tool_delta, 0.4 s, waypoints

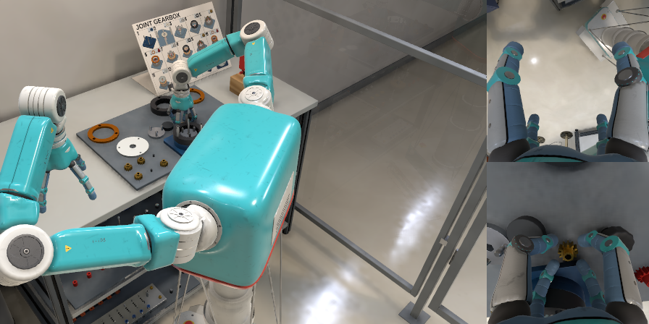R -166 1061 1489, 0 100 0, 98 0 -21, 38, tips 0 -26 123, 26 0 123, 0 26 123, -26 0 123. L -351 742 777, 0 100 0, 33 0 94, 126, tips 0 73 123, 73 0 123, 0 -73 123, -73 0 123. Base. Camera 1947, 4 64 77, 100 -6 0

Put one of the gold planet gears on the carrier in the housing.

R499502508500500500471t500510497i487500496m500487496r513500496 L500500500 B500500500
